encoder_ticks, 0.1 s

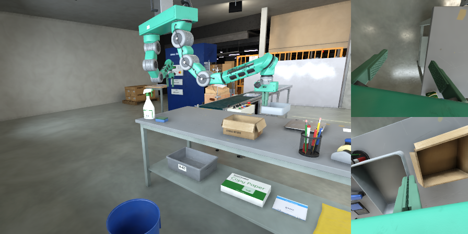R joints 69 19 17 72 127 138 43, 193 -749 881, 0 -1 -100, -25 97 0, 2. L joints 39 -24 59 81 113 156 74, 323 494 934, 0 0 -100, 0 -100 0, 104. Torso joints 321. Base. Camera -786 -1358 1102, 52 82 -24, 84 -54 -4
2838,2262,2241,2873,3495,3620,2543,2,2490,1772,2721,2970,3332,3826,2889,104,321,0,0,2048

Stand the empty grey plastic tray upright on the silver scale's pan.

2839,2258,2241,2876,3496,3619,2543,0,2491,1773,2723,2967,3330,3827,2887,104,321,55,-10,2093
